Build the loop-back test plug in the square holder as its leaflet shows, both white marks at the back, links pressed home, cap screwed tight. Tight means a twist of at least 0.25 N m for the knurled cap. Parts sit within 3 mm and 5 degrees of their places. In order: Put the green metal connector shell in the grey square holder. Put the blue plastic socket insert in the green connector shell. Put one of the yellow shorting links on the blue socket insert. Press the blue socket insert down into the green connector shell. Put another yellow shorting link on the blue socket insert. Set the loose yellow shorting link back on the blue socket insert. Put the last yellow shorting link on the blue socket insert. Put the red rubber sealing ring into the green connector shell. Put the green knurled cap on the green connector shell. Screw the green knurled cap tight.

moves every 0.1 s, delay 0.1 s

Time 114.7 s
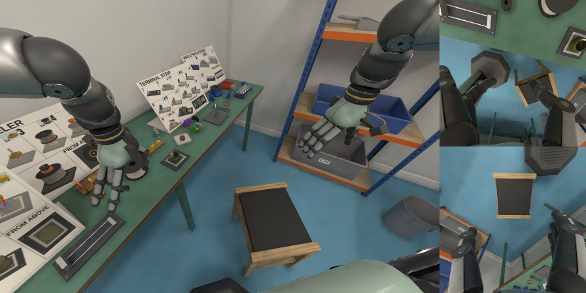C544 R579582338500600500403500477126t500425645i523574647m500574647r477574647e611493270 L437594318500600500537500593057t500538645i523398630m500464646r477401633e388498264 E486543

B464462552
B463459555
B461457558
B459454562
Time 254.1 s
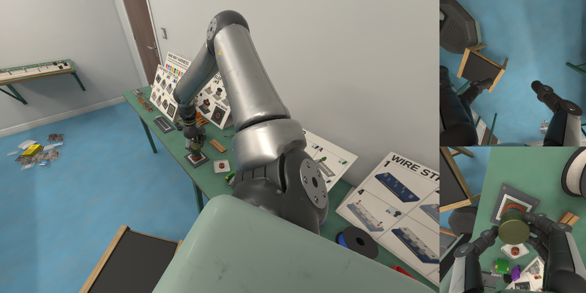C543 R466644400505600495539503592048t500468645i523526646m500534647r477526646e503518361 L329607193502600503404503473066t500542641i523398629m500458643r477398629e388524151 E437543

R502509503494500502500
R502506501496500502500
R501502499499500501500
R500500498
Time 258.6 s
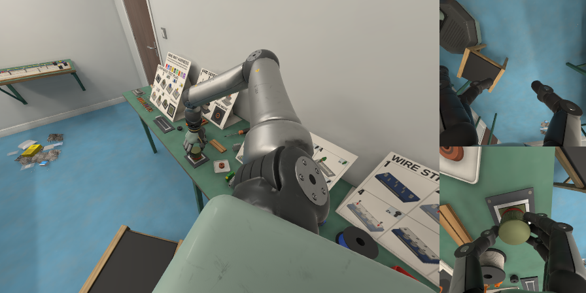C543 R466650401496600505410498456049t500469645i523527645m500535647r477527646e527538369 L329607193502600503404503473066t500542641i523398629m500458643r477398629e388524151 E437543

R501500498500553500500t500510498e487496500
R501500499500553500500i500497500e486497500
R501500499500553500500m500486498e483495499
R501499499500554500500e485498499
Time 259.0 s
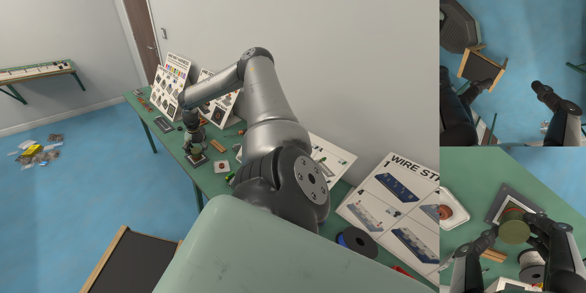C543 R466650400500600506406498534048t500469645i523527645m500535646r477527645e523537369 L329607193502600503404503473066t500542641i523398629m500458643r477398629e388524151 E437543

R500499499500553500500e489504501
R500500499500549500500e491507502
R501500500500531500500
hold
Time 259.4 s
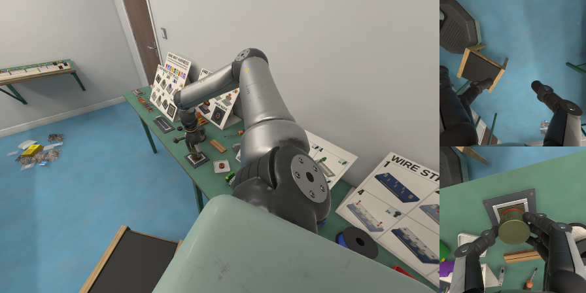C543 R466651400505600504454499589048t500468645i523526646m500534647r477526645e519537369 L329607193502600503404503473066t500542641i523398629m500458643r477398629e388524151 E437543

hold
R501500500501500500500
hold
Rt500509498i500498500m500487498
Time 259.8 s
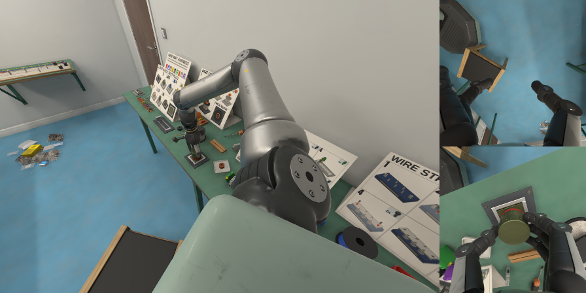C543 R466651400505600504458498591048t500468645i523526646m500534647r477526645e519538369 L329607193502600503404503473066t500542641i523398629m500458643r477398629e388524151 E437543

Rt500507499i500499500m500490499r500498500
R502500500500498500500t500502500m500497500r500499500
R501500500500496500500t500499500i500501500m500501500r500501500
R501500500500491500500
R502500500500484500500i500501500m500501500r500502500
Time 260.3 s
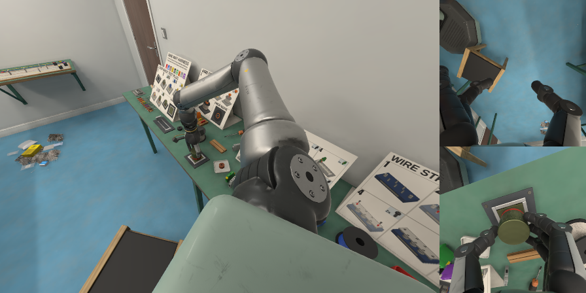C543 R466651400505600504454498589051t500467645i523527646m500535647r477526645e519538369 L329607193502600503404503473066t500542641i523398629m500458643r477398629e388524151 E437543

R501499500498469501500t500499500i500501500m500501500r500502500
R501499500497454502500t500498500i500503500m500503500r500504500
R501499500496448502500t500493500i500509500m500506500r500509501
R501498500496446501500m500505500
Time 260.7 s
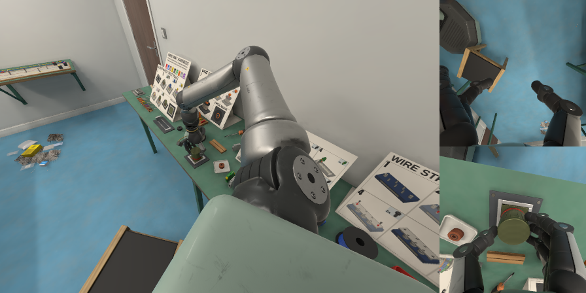C543 R466651400501600503415499553054t500465645i523530646m500537647r477529645e520536368 L329607192502600503404503473066t500542641i523398629m500458643r477398629e388524151 E437543

R501498500498446500500t500496500m500502500r500507501
R500499499499447500500m500499500
R500499499500446500500i500502501
R501498500500446500500m500498500
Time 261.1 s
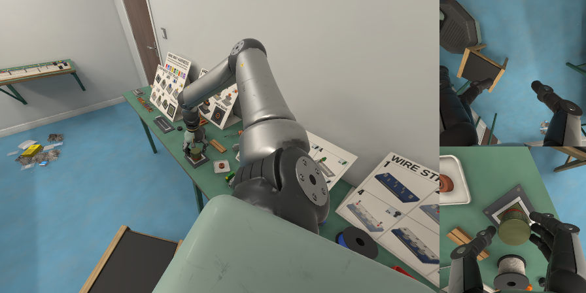C543 R466651400500600500403500474062t500461645i523537646m500540647r477537647e517532367 L329607192502600503404503473066t500542641i523398629m500458643r477398629e388524151 E437543

R501499500500446500500
R501499500500445500500
R500499500500446501500
R500498499500447501500
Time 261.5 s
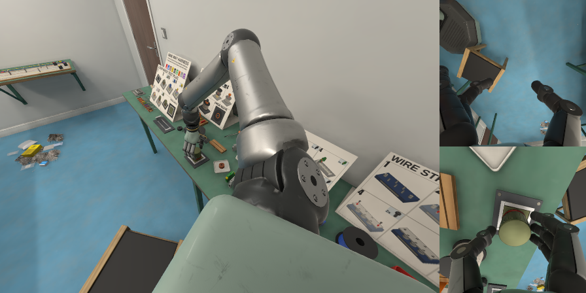C543 R466651401500600500454500411061t500461645i523538647m500539647r477537647e511527365 L329607192502600503404503473066t500542641i523398629m500458643r477398629e388524151 E437543

R500499499500447500500
R500499499500445500500
R500499499500446500500e487496495
R500499499500447500500e494500498
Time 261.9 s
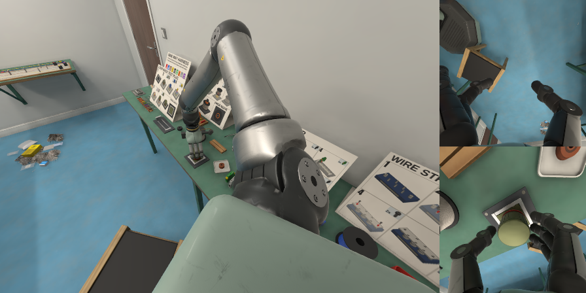C543 R466651401500600500533499406061t500461645i523538647m500539647r477537647e505522363 L329607192502600503404503473066t500542641i523398629m500458643r477398629e388524151 E437543

R500499499500446500500e496501499
R500499499500445501500e496500499
R501499499500446501500e497501500
R501499499500446500500e500502501
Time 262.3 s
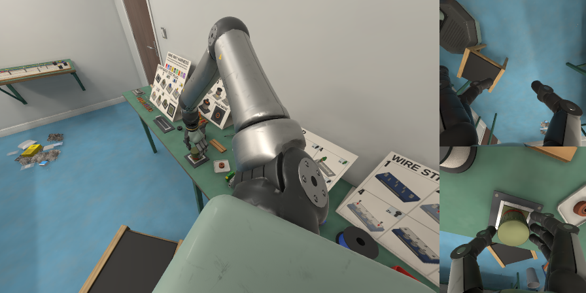C543 R465650401500600499591500459061t500461645i523538647m500539647r477537647e503521362 L329606192502600503404503473066t500542641i523398629m500458643r477398629e388524151 E437543

R501499499500447500500e500503501
R501500499500446500500e497501500
R501499499500446500500e496500499
R502499499500445500500e498500500
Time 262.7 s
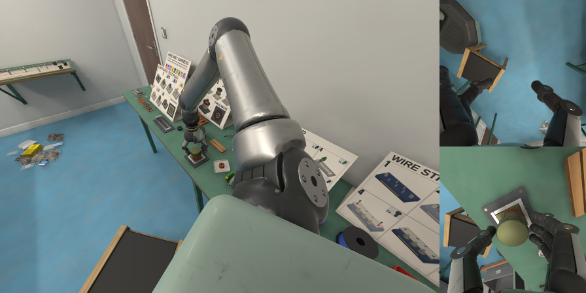C543 R465650400500600500592500539061t500461645i523538647m500539647r477537647e504521362 L329607192502600503404503473066t500542641i523398629m500458643r477398629e388524151 E437543

R502499499500447500500e499501500
R501499499500449501500e496499499
R501499499500469500500e495499498
R501499499500490500500e496500499
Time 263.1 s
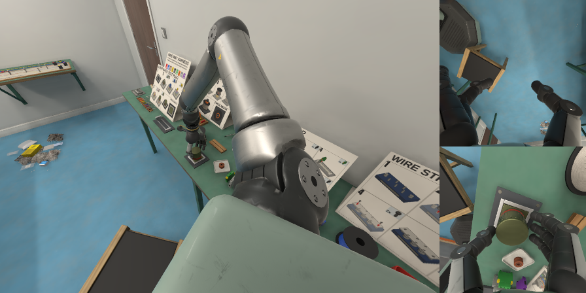C543 R466651400500600500541500591061t500461645i523538647m500539647r477537647e503521362 L329607192502600503404503473066t500542641i523398629m500458643r477398629e388524151 E437543

R501499499
hold
Rt500502500i500498500m500498500r500498500
R501499500500501500500t500505500i500495500m500495500r500495500
R501499500500502500500i500491500m500491500
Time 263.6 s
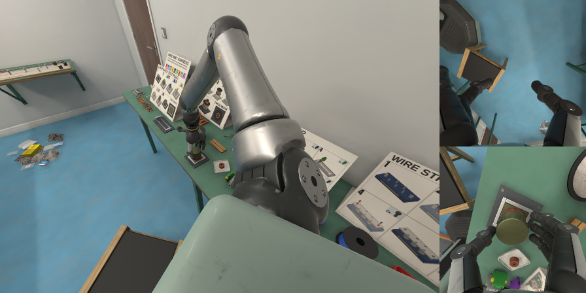C543 R466650400500600500538500593060t500461645i523538647m500538647r477537647e503520362 L329607192502600503404503473066t500542641i523398629m500458643r477398629e388524151 E437543

R501500499500504500500t500505500i500495500m500495500r500495500
R500500499500506500500t500500499i500495500m500494500r500495500
R501500499500510500500t500501500i500499500m500499500r500499500
R501500499500517500500t500507498i500496499m500495499r500498499
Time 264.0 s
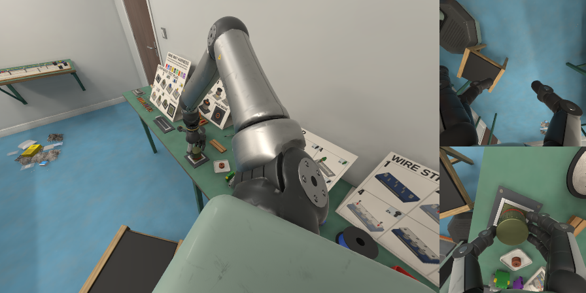C543 R466651400500600500543500590051t500464645i523532647m500533647r477532647e503521362 L329607192502600503404503473066t500542641i523398629m500458643r477398629e388524151 E437543

R500499499500532500500t500515497i500494498m500493498r500495499
R500499499501546500500t500519496i500491498m500490498r500492499
R500499500501552500500t500517496m500488498r500494499
R501499500500553500500t500517496i500493499m500484497r500494499
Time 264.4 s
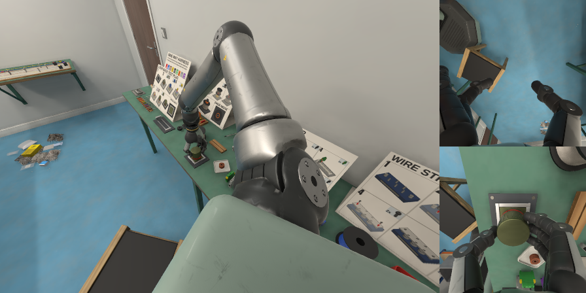C543 R466651400500600500579500562048t500468644i523527646m500534647r477527646e507523364 L329607192502600503404503473066t500542641i523398629m500458643r477398629e389524151 E437543

R501499500500554500500t500515496r500496499
R500500500500554500500t500514497i500494499m500484497r500497500
R500499500500554500500t500513497i500495499m500486497r500499500
R501499500500553500500t500512498e509515505
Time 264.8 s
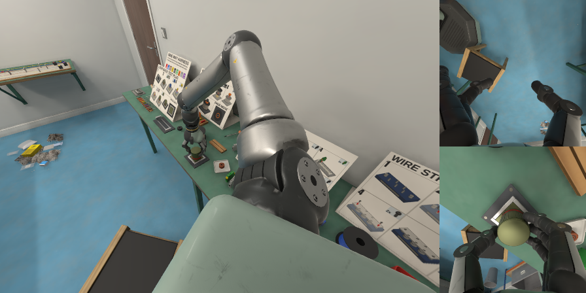C543 R465651400500600499599500486048t500468644i523526646m500534647r477525646e513528366 L329607192502600503404503473066t500542641i523398629m500458643r477398629e388524151 E437543

R501499500500552500500t500511498i500496500m500487498e508515504
R501499500500554500500e506513504
R501499500500554500500t500511498r500500499e504512503
R501500500501554500500t500510498i500497499e503511503
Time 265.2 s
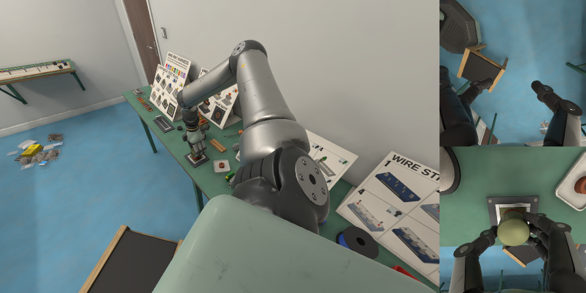C543 R465650401500600499559500419048t500468645i523526646m500534647r477525646e518533368 L329606192502600503404503473066t500542641i523398629m500458643r477398629e388524151 E437543

R501499500501553500500m500488498e499505501
R501499500500553500500t500509498r500500501e497501500
R501499500500553500500m500487497e496500500
R502499500500553500500e498501500 L501499499
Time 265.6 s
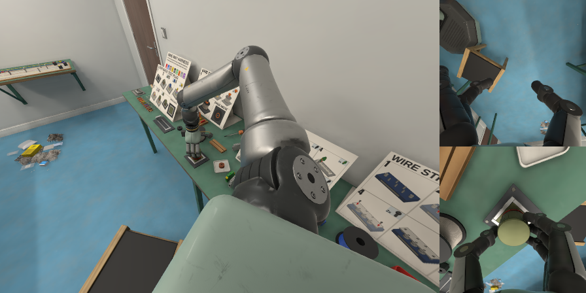C543 R465651401500600500482500402048t500468645i523526646m500534647r477526645e519536369 L329606192502600503404503473066t500542641i523398629m500458643r477398629e388524151 E437543

R502499500500553500500e498500500
R502499499500553500500e499502500
R501499499501553500500e497500500
R501499499501553500500e496499500
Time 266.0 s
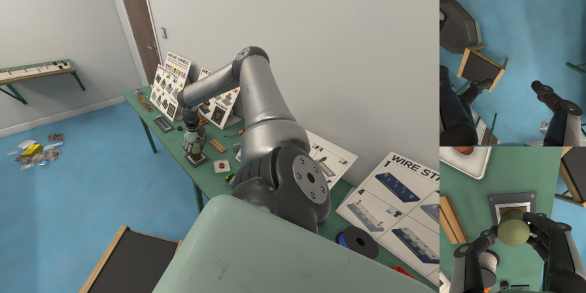C543 R466651401500600500417500445048t500468645i523526646m500534647r477526646e520536369 L329606192502600503404503473066t500542641i523398629m500458643r477398629e389524151 E437543

R501499499500554500500e497500500
R501499499500553500500e497501500
R501499500500553500500e497501500
R501499500500554500500e496499500
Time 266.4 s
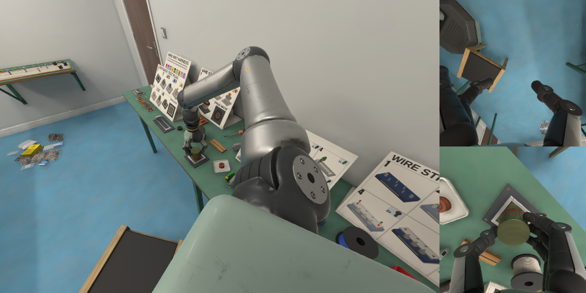C543 R466651401500600500402500522048t500468645i523526646m500534647r477526646e520536369 L329607192502600503404503473066t500542641i523398629m500458643r477398629e388524151 E437543

R501499499500554500500e498501500
R501499499500551500500
R501499499500532500500
hold
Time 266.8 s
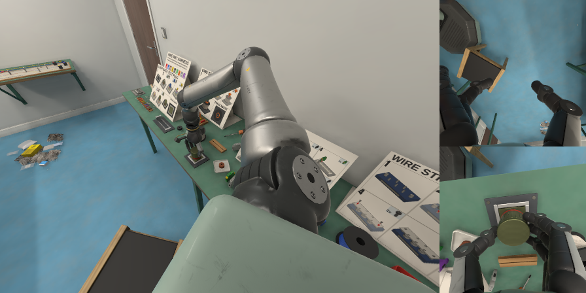C543 R466651400500600500447500585048t500468645i523526646m500533647r477526646e521537369 L329606192502600503404503473066t500542641i523398629m500458643r477398629e388524151 E437543

hold
hold
R501499500500499500500t500505499i500498499m500494499
R501498500500497500500t500499500i500499500m500499500
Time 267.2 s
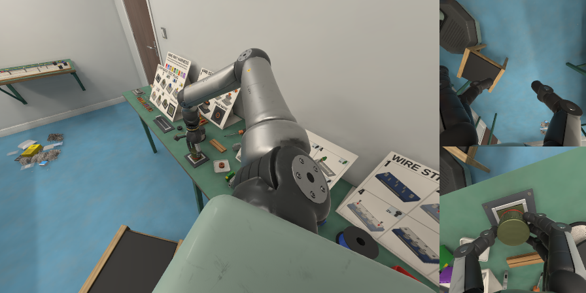C543 R466651400500600500455500589048t500467645i523526646m500533647r477526646e521537369 L329606192502600503404503473066t500542641i523398629m500458643r477398629e388524151 E437543

R501498499501492500500i500501500m500501500r500501500
R501499499501484500500
R501499499500469500500t500499500i500502500m500501500r500502500
R501498499500454500500m500502500r500502500
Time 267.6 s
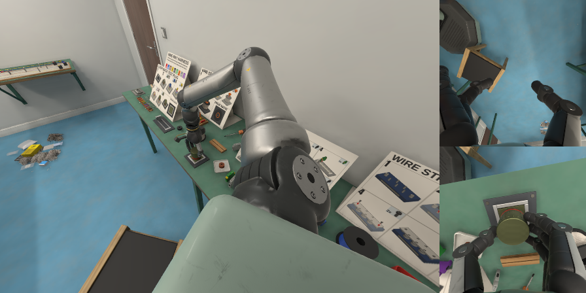C543 R466651400500600500439500579052t500465645i523527646m500535647r477526646e521537369 L329606192502600503404503473066t500542641i523398629m500458643r477398629e388524151 E437543

R501498500500448500500t500495500i500506500m500505500r500506500
R501498500500447500500t500494500i500511500m500507500r500510500
R500498499500447500500t500495500m500505500r500509500
R500498499500447500500t500498500i500506500m500501500
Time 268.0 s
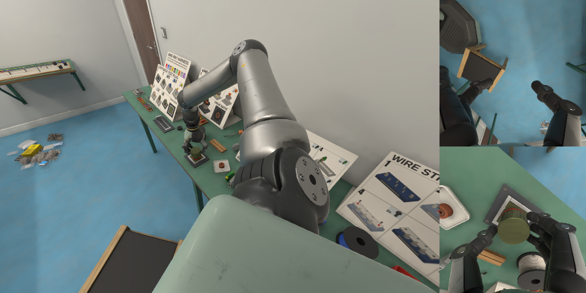C543 R466650401500600500401500513061t500461645i523534646m500540647r477533646e518532368 L329606192502600503404503473066t500542641i523398629m500458643r477398629e388524151 E437543

R501499499500447500500r500503500
R501499500500448500500m500497500
R500499500500446500500
R500499500500446500500
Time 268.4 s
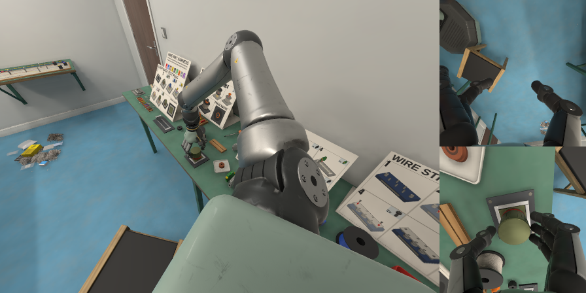C543 R466650401500600500422500437061t500460645i523538646m500539647r477537646e513527366 L329606192502600503404503473066t500542641i523398629m500458643r477398629e388524151 E437543

R501499499500447500500
R501499500500446500500
R500499500500447500500
R500499499500447500500e487495496
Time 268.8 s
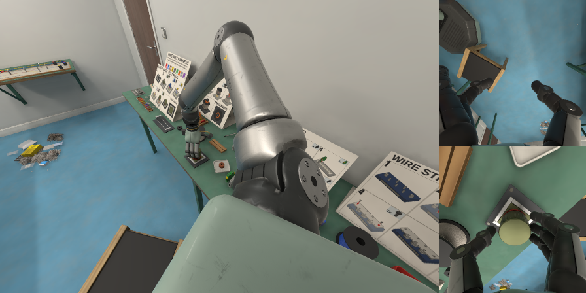C543 R466650401500600500492500400060t500460645i523538646m500538647r477537646e507523363 L329606192502600503404503473066t500542641i523398629m500458643r477398629e388524151 E437543

R500499499500446500500e494499499
R501499499500447500500e496500500
R501500499500447500500e496500499
R500499498500446500500e497501500
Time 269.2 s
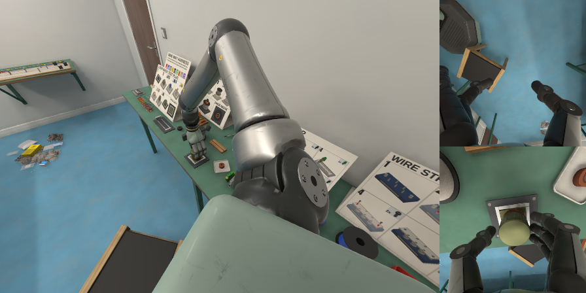C543 R465651401500600500566500425060t500460645i523538646m500538647r477537646e504522362 L329607192502600503404503473066t500542641i523398629m500458643r477398629e388524150 E437543

R500499498500446500500e500502501
R501499499500448501500e500502500
R502499499500446500500e497501499
R501498499500446500500e496500499
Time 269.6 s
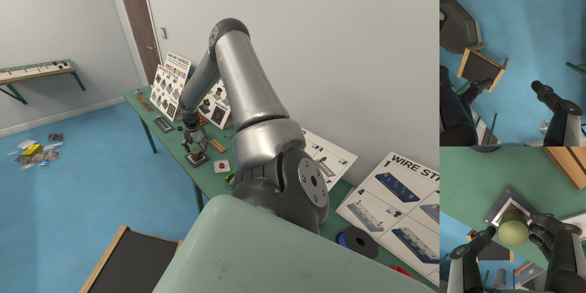C543 R466651401500600500600500496060t500460645i523538646m500538647r477537646e504521362 L329607192502600503404503473066t500542641i523398629m500458643r477398629e388524151 E437543

R500498499500446500500e497501500
R502500498500447500500e498502501
R502499498500447500500e495500499
R501499499500450500500
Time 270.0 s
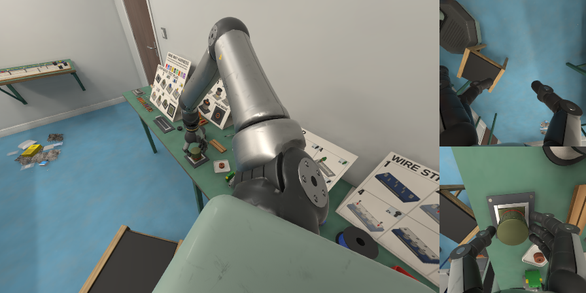C543 R466651400500600500572500570060t500460645i523538646m500538647r477537646e504521362 L329607192502600503404503473066t500542641i523398629m500458643r477398629e389524151 E437543

R501499499500469500500
R500499499500488500500
hold
hold
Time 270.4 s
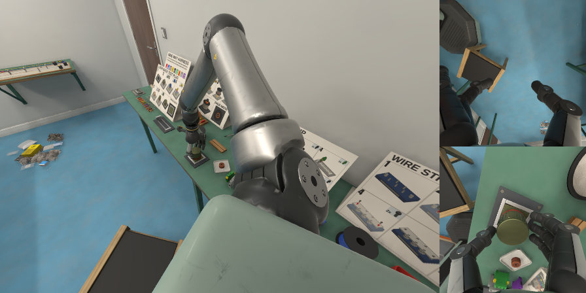C543 R466650400501600500540500592060t500460645i523538646m500538647r477537646e501519361 L329607192502600503404503473066t500542641i523398629m500458643r477398629e389524151 E437543

R501499500500502500500t500502500i500498501m500498500r500498500
R501499499500503500500t500505500i500495501m500495500r500495500
R501499499500504500500i500491500m500495500
R501499499500506501500t500505500i500495500m500495500r500495500
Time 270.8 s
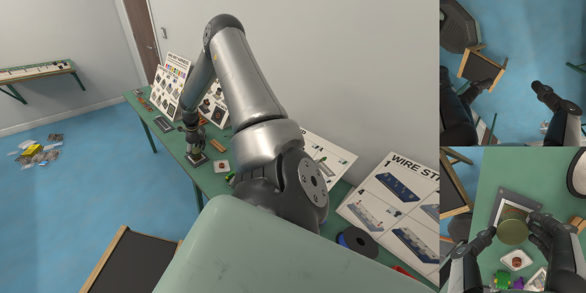C543 R466651400501600500543500590055t500463645i523535647m500535647r477535646e501519361 L329607192502600503404503473066t500542641i523398629m500458643r477398629e388524151 E437543

R500500500500510501500t500505500i500495500m500495500r500495500
R500500499500517500500t500501500i500497500m500499500r500495500
R501500500500532500500t500506499m500496499r500498500
R501500500500546500500t500512497i500495499m500493498r500496499
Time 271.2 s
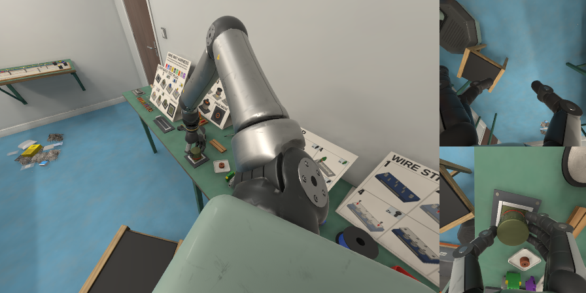C543 R465651400500600500561500579051t500465645i523529647m500534647r477530646e502520362 L329607192502600503404503473066t500542641i523398629m500458643r477398629e388524151 E437543

R501500500500552500500t500518495i500492498m500489497r500494498
R501499500500553500500m500489498
R501499500500553500500t500517496i500493498m500485497r500494499
R501500500500553499500t500515497i500494499
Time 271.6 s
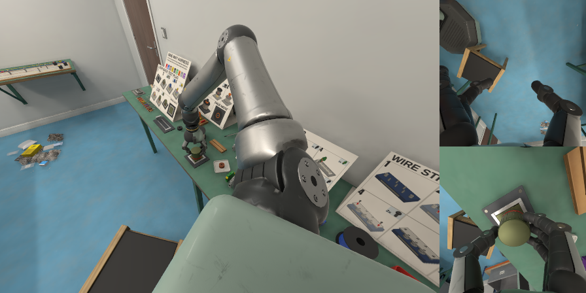C543 R465651400500600500599500514048t500469644i523526646m500534647r477527645e509524364 L329607192502600503404503473066t500542641i523398629m500458643r477398629e389524151 E437543

R501500500500553499500r500495500
R501499500500553500500t500514497i500496499r500496500
R502499500500553500500t500513497m500486498r500497499
R502499500500553500500i500497499m500487498
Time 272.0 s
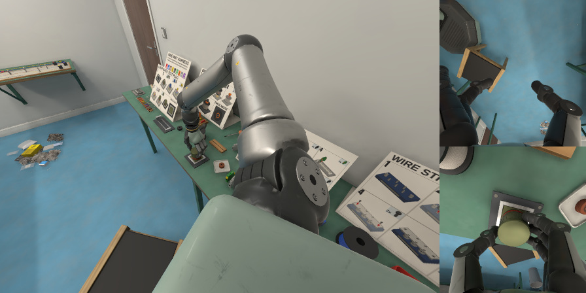C543 R465651401500600499579500439048t500468644i523525646m500534647r477526646e514530367 L329607192502600503404503473066t500542641i523398629m500458643r477398629e389524151 E437543

R501499500501553500500t500512497r500498499e508514504
R501499500501553500500t500511498
R501499500500552500500
R501499500500553500500i500497500m500487498e499505501
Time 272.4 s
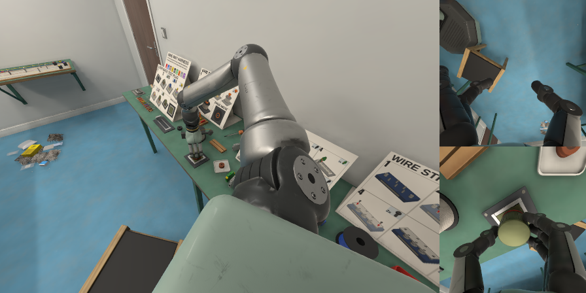C543 R466651401500600500511500401048t500468645i523525646m500534647r477526646e519535368 L329607192502600503404503473066t500542641i523398629m500458643r477398629e388524151 E437543

R501499500500552500500e498501500
R501499500500553500500e497500500
R501499500501553500500e498501500
R501499500501553500500e497500500
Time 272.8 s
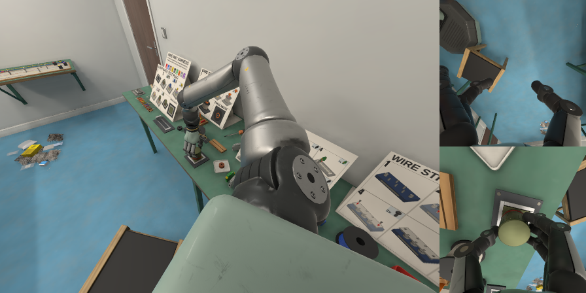C543 R466651401500600500437500423048t500469645i523525646m500534647r477527646e520536369 L329606192502600503404503473066t500542641i523398629m500458643r477398629e388524151 E437543

R501499499500552500500t500510498i500497499m500487498r500498500e496499500
R501500499500553500500t500509498e497500500
R501500499500553500500m500488498e497501500
R501499500501553500500e498501500
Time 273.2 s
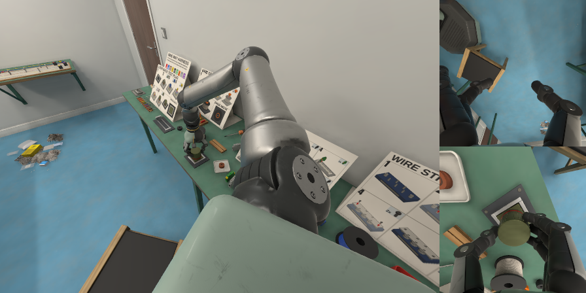C543 R466651401500600500400500491048t500468645i523525646m500534647r477527646e520536369 L329607192502600503404503473066t500542641i523398629m500458643r477398629e388524151 E437543

R501500500501552500500e496499500
R501500499500553500500e497501500
R501500499500554500500e496500500
R501500500500550500500e498501500
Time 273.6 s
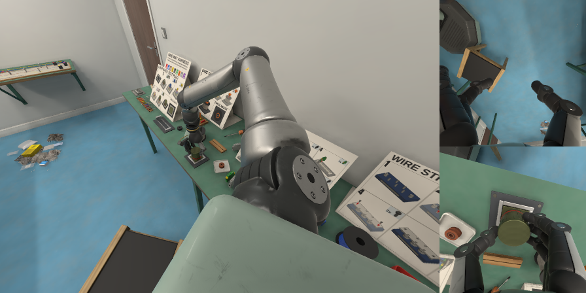C543 R466651400500600500423500564048t500468645i523525646m500534647r477526646e520536369 L329606192502600503404503473066t500542641i523398629m500458643r477398629e388524151 E437543

R501499500500531500500
R502499500500511500500
hold
hold
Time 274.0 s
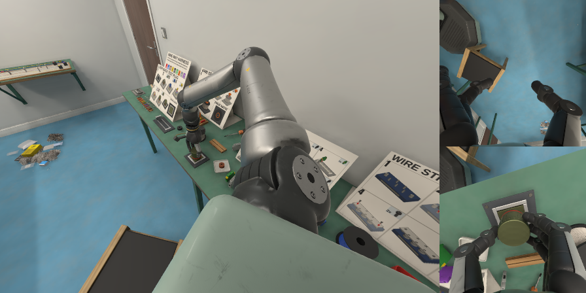C543 R466651400500600500453500588048t500468645i523525646m500534647r477526646e520537369 L329606192502600503404503473066t500542641i523398629m500458643r477398629e389524151 E437543

R501500500500498500500t500508499i500498500m500491499
R501500500500496500500t500503500i500499500m500497500r500499500
R501499500500492500500t500499500i500501500m500501500r500501500
R502499500500484500500
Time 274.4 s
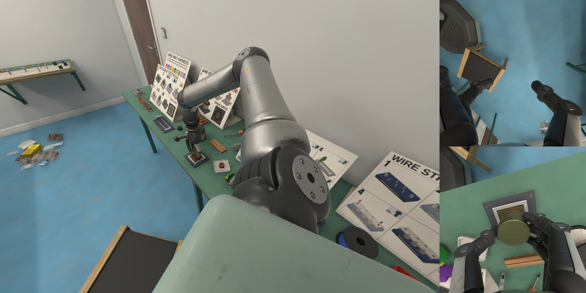C543 R466651400500600500449500586050t500467645i523525646m500534647r477526646e520537369 L329606192502600503404503473066t500542641i523398629m500458643r477398629e388524151 E437543

R501500500500469500500i500501500m500501500r500502500
R501499499500454500500t500499500i500501500m500501500r500502500
R501498499500447500500t500498500i500503500m500503500r500504500
R501498500500446500500t500493500i500509500m500507500r500509500
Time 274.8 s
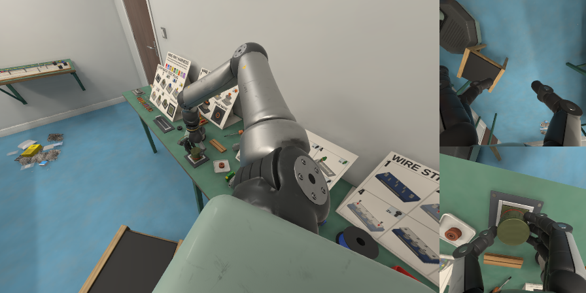C543 R466651400500600500413501549053t500465645i523528646m500536647r477528646e518534368 L329606192502600503404503473066t500542641i523398629m500458643r477398629e388524151 E437543

R501498500500446500500i500511500m500505499r500509500
R500498500500448501500t500496500i500508501m500503500
R500498499500446501500m500499500
R501499499500447500500i500501500m500498500r500502501
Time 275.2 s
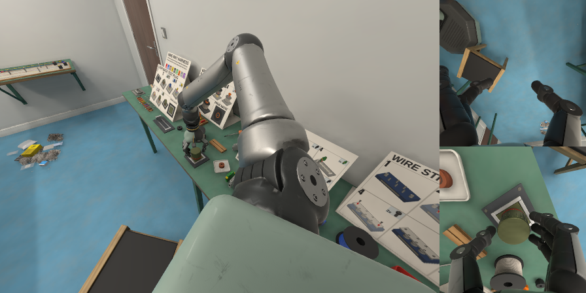C543 R466651401500600500404500471063t500460645i523537647m500541647r477537646e514529366 L329606192502600503404503473066t500542641i523398629m500458643r477398629e388524151 E437543

R500499500500446500500
R500499500500448500500m500498500
R500499500500447500500
R501499499500447500500
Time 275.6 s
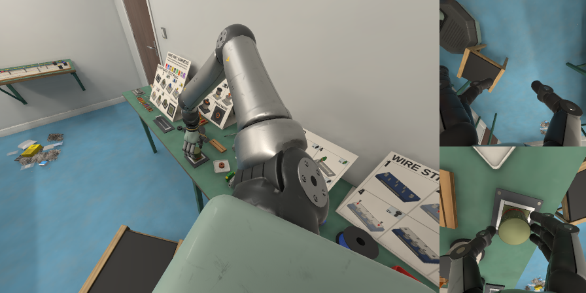C543 R466651401500600500455500411061t500460645i523538646m500539647r477538647e508524364 L329606192502600503404503473066t500542641i523398629m500458643r477398629e389524151 E437543

R501499499500446501500e487494496
R500499499500447501500e493498499
R500499499500447500500e495501499
R500499499500446500500e497502500
